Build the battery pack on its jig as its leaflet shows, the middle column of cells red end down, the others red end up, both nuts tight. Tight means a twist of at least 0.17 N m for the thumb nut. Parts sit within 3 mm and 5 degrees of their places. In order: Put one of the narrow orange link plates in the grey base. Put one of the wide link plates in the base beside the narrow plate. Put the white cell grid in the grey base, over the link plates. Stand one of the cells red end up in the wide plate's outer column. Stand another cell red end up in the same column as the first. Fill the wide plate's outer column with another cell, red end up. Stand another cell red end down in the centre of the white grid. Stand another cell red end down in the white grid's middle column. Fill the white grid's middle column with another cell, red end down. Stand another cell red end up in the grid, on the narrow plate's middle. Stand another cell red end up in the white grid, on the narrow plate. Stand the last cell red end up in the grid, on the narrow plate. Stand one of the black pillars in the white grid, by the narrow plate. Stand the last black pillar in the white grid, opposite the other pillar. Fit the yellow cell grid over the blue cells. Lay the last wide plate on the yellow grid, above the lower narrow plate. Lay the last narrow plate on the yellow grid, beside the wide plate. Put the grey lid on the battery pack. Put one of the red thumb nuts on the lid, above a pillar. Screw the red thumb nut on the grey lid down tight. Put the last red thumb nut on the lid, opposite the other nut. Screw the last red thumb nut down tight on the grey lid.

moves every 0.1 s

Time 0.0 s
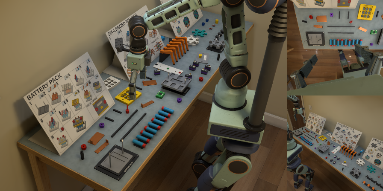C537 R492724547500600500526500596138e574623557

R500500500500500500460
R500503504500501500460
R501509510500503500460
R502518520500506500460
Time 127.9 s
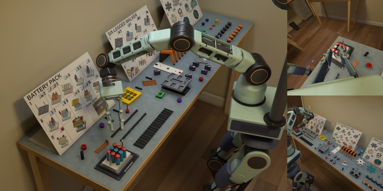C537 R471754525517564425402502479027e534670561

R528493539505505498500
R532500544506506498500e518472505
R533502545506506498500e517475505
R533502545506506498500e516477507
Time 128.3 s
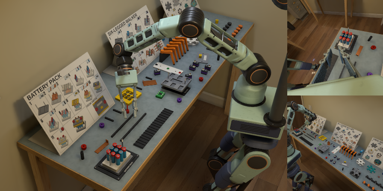C537 R485753544511569429401505489027e543657564

R534502546507505497500e516480509
R534503546507505497500e516483509
R533503545506506498500e515485509
R533503546506506498500e514486509
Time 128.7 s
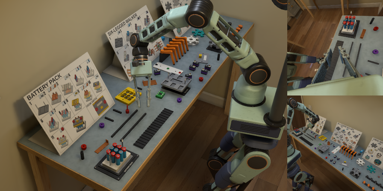C537 R500754564506575435400508500027e550648568

R533502545507506497500e513487509
R533502545507506497500e512489510
R533502545506505498500e511491511
R534503546506505498500e510492511
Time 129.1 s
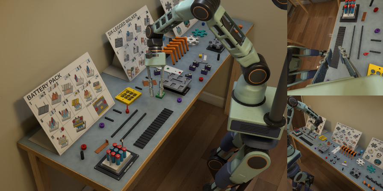C537 R514755584503581441401511510027e556643573

R533503545507506497500e509493511
R533502546507506497500e509494511
R533502545507506498500e507496512
R534502545506506498500e506497512
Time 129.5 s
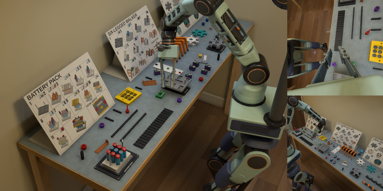C537 R529756604500586449403512520027e560640578

R533502545506506498500e505499514
R533503545507506497500e505500514
R534502545507506497500e504501515
R534502545507506498500e503502516
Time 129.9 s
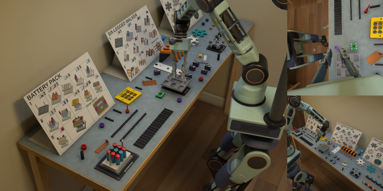C537 R544757623498590457406512531027e562640585

R533502545506506498500e502503517
R532502545506506498500e501505519
R533503545507506498500e501506520
R534505545507506498500e502507521
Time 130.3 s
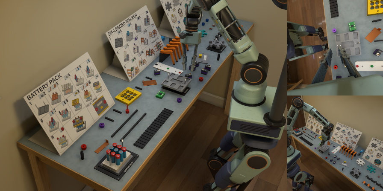C537 R558758643496594466409511541027e563642593

R534506545507507498500e501510523
R533507545507507498500
R533507544506506498500
R534507545507506498500e504513527
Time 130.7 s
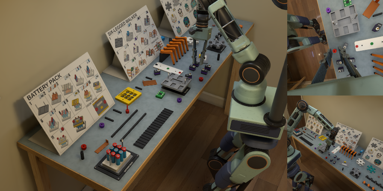C537 R573761663496597475414510550027e564647605

R533508545507506498500
R533508545507506498500e514509528
R533507545507507498500e518509528
R533507545507507498500e514513526
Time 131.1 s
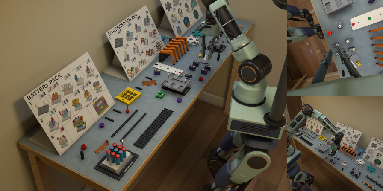C537 R587764683497599484420507559027e569652618

R532507544507506498500e512516526
R532507544507506498500e513517526
R533508544507506498500e514519526
R531509542507506498500e515520525
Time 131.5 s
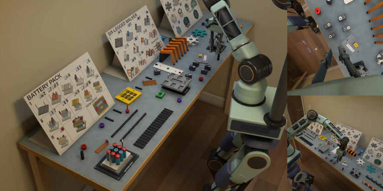C537 R602768702499600493426504567027e575661630

R529511539506506499500e515520523
R523511531505505499500
R515510520504503499500
R506507510
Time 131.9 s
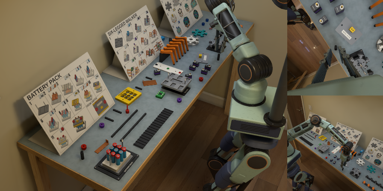C537 R610772714500600499430501571027e581668638

R502503504
hold
hold
hold
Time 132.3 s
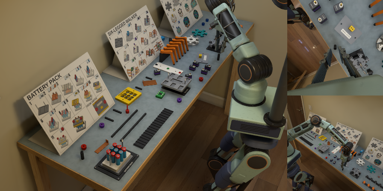C537 R610773714500600499430500571027e581669639

R500506500
R500513501
R500521500
R500523500
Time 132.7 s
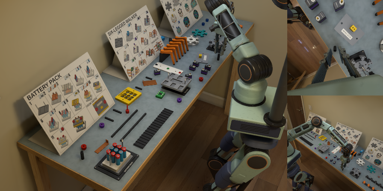C537 R610780714500600499430500571027e582671640

R501518500
R500511500
hold
R500501500
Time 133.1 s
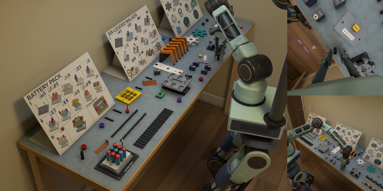C537 R610784714500600499430500571027e582674642

hold
R500500501501500500473
hold
R499500500500500500500
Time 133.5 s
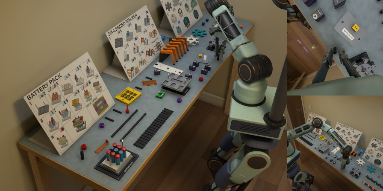C537 R611784714500600500430500571016e582674641

hold
hold
hold
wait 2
R500492499e497498498
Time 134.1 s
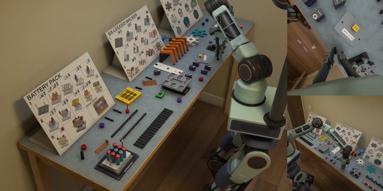C537 R610784714500600500430500571012e582674641

R500483498
R495474493
R490469486
R482471474499499500500
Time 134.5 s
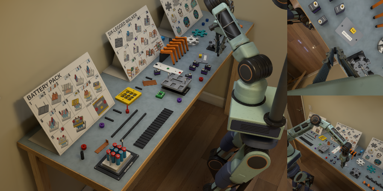C537 R608773711500600501430499571012e579666636

R476478465499498500500e481472468
R472482459e479472463
R469484457499499500500e481472461
R469485456499498500500e485474460
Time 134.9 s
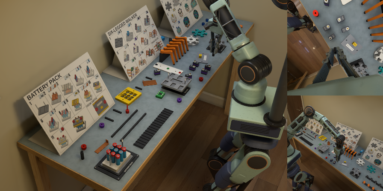C537 R597765694499600501428499570012e571653620

R470487457
R470488456499498500500
R470489456
R469492456499498499500e494483459
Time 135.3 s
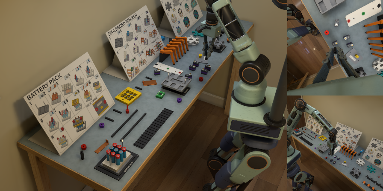C537 R584759675499600501427499568012e569642602

R468493455e495485459
R468493455499498500500e501485460
R469493456e505486461
R469494456499498500500e508488463
